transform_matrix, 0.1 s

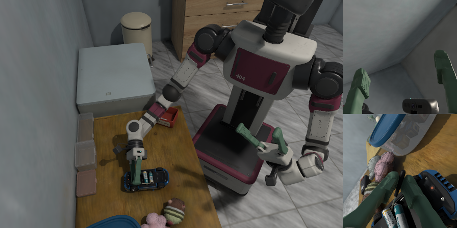R 574 -219 70, 76 57 -31, 3 -50 -86, 6. L 390 87 413, 18 -66 73, 22 75 62, 100. Camera 827 75 909, -56 -33 -76, -53 84 3
right matrix: 0.648 0.026 0.761 0.574 -0.650 -0.504 0.570 -0.219 0.398 -0.863 -0.310 0.070; gripper: 0.006
left matrix: 0.959 0.222 0.177 0.390 -0.052 0.750 -0.659 0.087 -0.280 0.622 0.731 0.413; gripper: 0.100

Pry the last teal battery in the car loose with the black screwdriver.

right matrix: 0.648 0.029 0.761 0.579 -0.649 -0.504 0.571 -0.224 0.400 -0.863 -0.308 0.076; gripper: 0.007
left matrix: 0.959 0.223 0.177 0.390 -0.052 0.750 -0.659 0.086 -0.280 0.622 0.731 0.413
